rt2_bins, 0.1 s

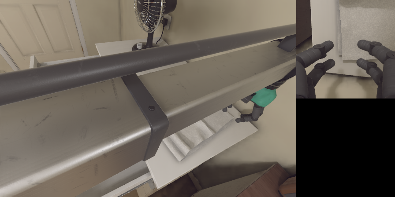R 111 -1066 234, 0 0 -100, 98 18 0, 38, tips 18 -27 146, 18 27 146, -18 27 146, -18 -28 146. Camera 13 -608 602, 55 -37 -75, -43 -89 12

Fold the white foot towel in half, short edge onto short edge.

0 128 128 122 128 128 128 184 128 128 128 128 128 128 128 128 128 128 128 128
